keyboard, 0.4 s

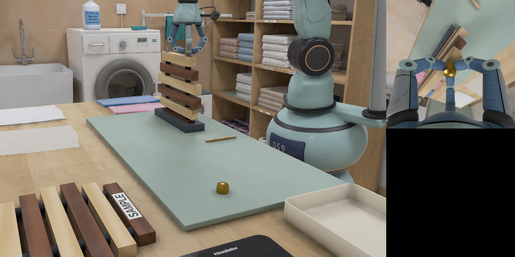R -16 112 1211, 0 100 0, -83 0 -55, 19, tips 0 -19 131, 15 7 131, -15 8 131. Base. Camera 363, 0 28 96, 100 -1 0

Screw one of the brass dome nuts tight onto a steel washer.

> e48 x15
